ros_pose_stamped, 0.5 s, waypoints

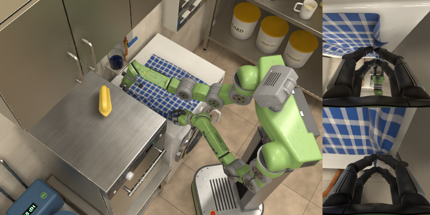R 636 -564 923, 25 -19 -95, 62 78 1, 0, tips 18 -5 148, 18 10 147, -18 5 148, -18 -5 148. L 380 -321 916, 50 -57 -65, 75 66 0, 0, tips 18 2 147, 18 -14 148, -18 -5 148, -18 5 148. Camera 664 680 2802, -10 -49 -87, -99 16 3
right_pose: {position: {x: 0.6357, y: -0.5643, z: 0.9232}, orientation: {x: 0.326, y: 0.932, z: -0.050, w: 0.151}}
right_gripper: {position: 0.0000}
right_thumb: {thumb_x: 0.0182, thumb_y: -0.0050, thumb_z: 0.1477}
right_index: {index_x: 0.0184, index_y: 0.0096, index_z: 0.1473}
right_middle: {middle_x: -0.0184, middle_y: 0.0052, middle_z: 0.1483}
right_ring: {ring_x: -0.0184, ring_y: -0.0050, ring_z: 0.1483}
left_pose: {position: {x: 0.3800, y: -0.3211, z: 0.9161}, orientation: {x: 0.373, y: 0.828, z: -0.173, w: 0.381}}
left_gripper: {position: 0.0000}
left_thumb: {thumb_x: 0.0180, thumb_y: 0.0017, thumb_z: 0.1470}
left_index: {index_x: 0.0184, index_y: -0.0141, index_z: 0.1477}
left_middle: {middle_x: -0.0184, middle_y: -0.0050, middle_z: 0.1484}
left_ring: {ring_x: -0.0184, ring_y: 0.0051, ring_z: 0.1484}

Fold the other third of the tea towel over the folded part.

right_pose: {position: {x: 0.5704, y: -0.6340, z: 0.9587}, orientation: {x: 0.376, y: 0.915, z: -0.054, w: 0.132}}
right_thumb: {thumb_x: 0.0182, thumb_y: 0.0081, thumb_z: 0.1417}
right_index: {index_x: 0.0184, index_y: -0.0083, index_z: 0.1393}
right_middle: {middle_x: -0.0184, middle_y: -0.0149, middle_z: 0.1382}
right_ring: {ring_x: -0.0184, ring_y: 0.0150, ring_z: 0.1383}
left_pose: {position: {x: 0.3137, y: -0.3840, z: 0.9492}, orientation: {x: 0.400, y: 0.743, z: -0.253, w: 0.473}}
left_thumb: {thumb_x: 0.0181, thumb_y: -0.0214, thumb_z: 0.1319}
left_index: {index_x: 0.0184, index_y: 0.0219, index_z: 0.1266}
left_middle: {middle_x: -0.0184, middle_y: 0.0312, middle_z: 0.1233}
left_ring: {ring_x: -0.0184, ring_y: -0.0311, ring_z: 0.1233}
